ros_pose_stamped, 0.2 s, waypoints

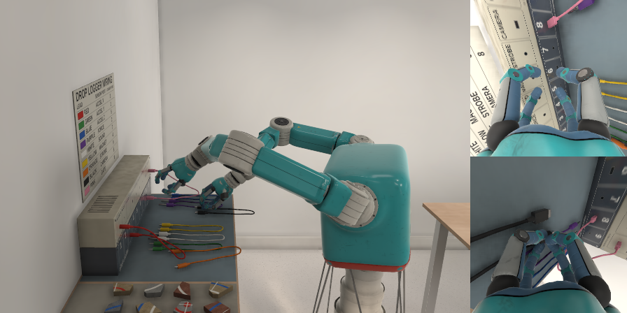R 576 38 22, 70 25 -66, 68 -50 53, 4, tips 0 -12 122, 2 0 117, 0 6 118, -18 0 123. L 657 167 136, 77 0 -64, -45 -70 -55, 37, tips 0 25 123, 25 0 123, 0 -25 123, -26 0 123. Base. Camera -1 1380 650, 31 -91 -29, -94 -33 2
right_pose: {position: {x: 0.5764, y: 0.0385, z: 0.0218}, orientation: {x: 0.769, y: 0.491, z: 0.399, w: 0.091}}
right_gripper: {position: 0.0045}
right_thumb: {thumb_x: 0.0000, thumb_y: -0.0120, thumb_z: 0.1223}
right_index: {index_x: 0.0020, index_y: 0.0000, index_z: 0.1170}
right_middle: {middle_x: 0.0000, middle_y: 0.0059, middle_z: 0.1176}
right_ring: {ring_x: -0.0182, ring_y: 0.0000, ring_z: 0.1233}
left_pose: {position: {x: 0.6568, y: 0.1675, z: 0.1355}, orientation: {x: -0.835, y: 0.349, z: -0.393, w: 0.163}}
left_gripper: {position: 0.0370}
left_thumb: {thumb_x: 0.0000, thumb_y: 0.0251, thumb_z: 0.1231}
left_index: {index_x: 0.0249, index_y: 0.0000, index_z: 0.1232}
left_middle: {middle_x: 0.0000, middle_y: -0.0253, middle_z: 0.1229}
left_ring: {ring_x: -0.0256, ring_y: 0.0000, ring_z: 0.1229}
base: {forward: 0.0000, left: 0.0000, turn_left: 0.000}

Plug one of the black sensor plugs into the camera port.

right_pose: {position: {x: 0.5751, y: 0.0329, z: 0.0390}, orientation: {x: 0.775, y: 0.488, z: 0.394, w: 0.086}}
right_gripper: {position: 0.0000}
right_thumb: {thumb_x: 0.0000, thumb_y: 0.0204, thumb_z: 0.0939}
right_index: {index_x: -0.0273, index_y: 0.0000, index_z: 0.0850}
right_middle: {middle_x: 0.0000, middle_y: -0.0268, middle_z: 0.0849}
right_ring: {ring_x: 0.0278, ring_y: 0.0000, ring_z: 0.0792}
left_pose: {position: {x: 0.6571, y: 0.1676, z: 0.1355}, orientation: {x: -0.835, y: 0.348, z: -0.393, w: 0.163}}
left_gripper: {position: 0.0245}
left_thumb: {thumb_x: 0.0000, thumb_y: 0.0221, thumb_z: 0.1221}
left_index: {index_x: 0.0199, index_y: 0.0000, index_z: 0.1222}
left_middle: {middle_x: 0.0000, middle_y: -0.0213, middle_z: 0.1219}
left_ring: {ring_x: -0.0216, ring_y: 0.0000, ring_z: 0.1219}
